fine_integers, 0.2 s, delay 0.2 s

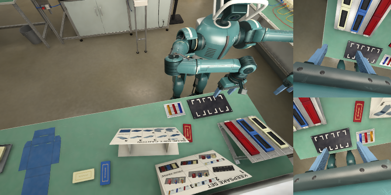R 422 -116 360, 9 0 -100, 0 -100 0, 76. L 475 230 357, 11 0 -99, 0 -100 0, 76. Base. Camera 690 -608 990, -46 10 -88, 21 98 1
42210,-11616,35960,31341,-2,1457,7600,47538,23016,35718,-31351,-16,-1794,7596,0,0,0

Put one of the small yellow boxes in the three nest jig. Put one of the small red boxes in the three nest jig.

46274,-6501,28782,31227,2,3102,7600,51339,23606,26066,-31221,108,-3825,7600,-2,-6,0
